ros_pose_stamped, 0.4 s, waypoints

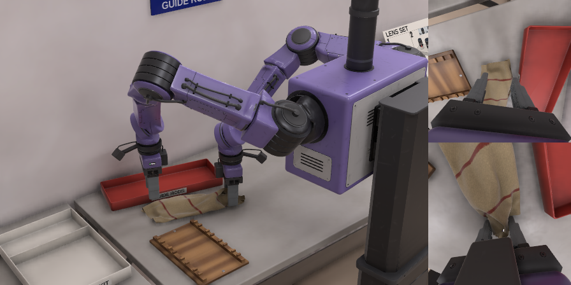R 380 94 816, 0 0 -100, 82 -57 0, 38. L 495 289 883, 1 -1 -100, 85 -52 1, 50. Base. Camera -719 1211 1815, 64 -61 -46, -70 -71 -2
right_pose: {position: {x: 0.3799, y: 0.0937, z: 0.8158}, orientation: {x: -0.885, y: -0.465, z: 0.000, w: 0.001}}
right_gripper: {position: 0.0381}
left_pose: {position: {x: 0.4949, y: 0.2893, z: 0.8832}, orientation: {x: 0.872, y: 0.490, z: 0.001, w: 0.005}}
left_gripper: {position: 0.0504}
base: {forward: 0.0000, left: 0.0000, turn_left: 0.000}

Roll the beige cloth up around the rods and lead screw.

right_pose: {position: {x: 0.3679, y: 0.0457, z: 0.8147}, orientation: {x: -0.836, y: -0.548, z: 0.001, w: 0.003}}
right_gripper: {position: 0.0290}
left_pose: {position: {x: 0.4634, y: 0.2472, z: 0.8854}, orientation: {x: 0.829, y: 0.559, z: 0.003, w: 0.006}}
base: {forward: 0.0002, left: 0.0000, turn_left: 0.000}
